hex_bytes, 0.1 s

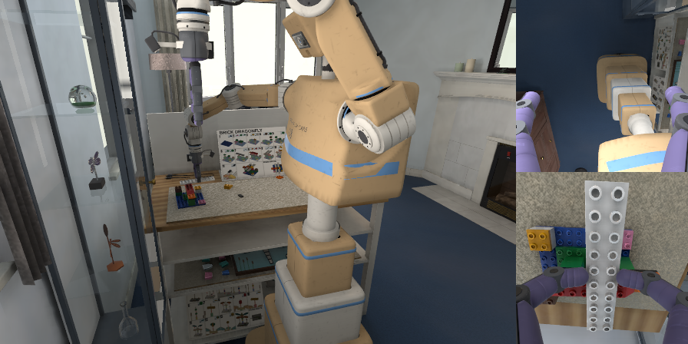R -286 526 1277, 0 100 -1, 32 -1 -95, 25, tips 0 -21 130, 0 21 130. L -126 95 600, -4 100 -1, -24 0 97, 126, tips 0 75 146, 0 -74 147. Base. Camera 641, 0 35 94, 100 1 0

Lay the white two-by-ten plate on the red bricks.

78A810837800800800EB6800800800800800800800800800800800800000800800800800800800800800800
